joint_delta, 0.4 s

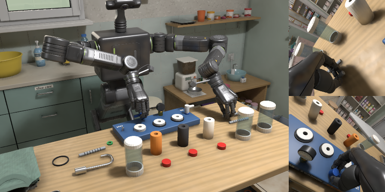R joints 114 30 -113 123 -122 73 -80, 450 -73 58, 0 0 -100, 100 0 0, 13, tips 15 30 124, 24 58 126, 6 56 125, -10 43 56, -22 42 51. L joints 94 52 -98 102 49 -70 55, 564 289 22, 0 26 -97, -100 0 0, 6, tips 14 -36 124, 23 -57 125, 6 -57 125, -10 -43 56, -22 -42 51. Torso joints 247. Camera 1400 -473 576, -85 37 -39, 41 91 -3

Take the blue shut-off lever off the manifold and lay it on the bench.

R500500500500500500500487t502514496i498490496m500496498r500500500l501499500 L494499499500494504505494t502480492i498510496m499509495r500500500l500500500
